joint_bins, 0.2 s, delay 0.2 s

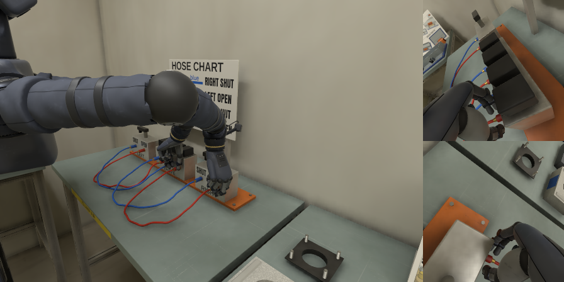R joints 99 47 -117 93 -89 75 -49, 541 -257 75, -6 50 -86, 5 -86 -50, 24, tips 15 27 124, 24 66 125, 6 66 125, -10 40 65, -22 40 57. L joints 85 -11 -100 60 -92 111 -2, 501 -46 77, 4 -8 -100, 29 -95 8, 25, tips 15 -27 125, 24 -67 125, 7 -66 126, -10 -40 66, -21 -39 58. Torso joints 692. Base. Camera 126 -841 465, 54 78 -31, 82 -57 1

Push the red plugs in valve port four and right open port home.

144 136 123 143 123 144 134 59 128 128 128 128 128 128 128 128 128 128 128 128 128 128 128 143 138 128 156 150 133 146 58 128 128 128 128 128 128 128 128 128 128 128 128 128 128 128 126 128 128 128
